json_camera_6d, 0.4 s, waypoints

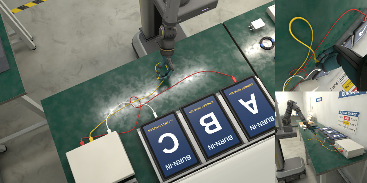R 101 -70 1309, -60 75 29, 79 50 35, 2, tips 14 33 103, 20 48 105, 5 47 104. Base. Camera 2081, -7 -33 -94
{"arm": {"position": [0.101, -0.070, 1.309], "rotation": [-0.123, -0.439, 0.890, 0.792, 0.497, 0.355], "gripper": 0.002, "thumb": [0.014, 0.033, 0.103], "index": [0.020, 0.048, 0.105], "middle": [0.005, 0.047, 0.104]}, "base": [0.000, 0.000, 0.000]}

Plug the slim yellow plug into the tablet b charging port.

{"arm": {"position": [0.167, -0.062, 1.306], "rotation": [-0.399, -0.508, 0.764, 0.573, 0.512, 0.640], "gripper": 0.000, "thumb": [0.014, 0.049, 0.097], "index": [0.018, 0.039, 0.102], "middle": [0.005, 0.038, 0.101]}, "base": [0.000, 0.000, 0.000]}
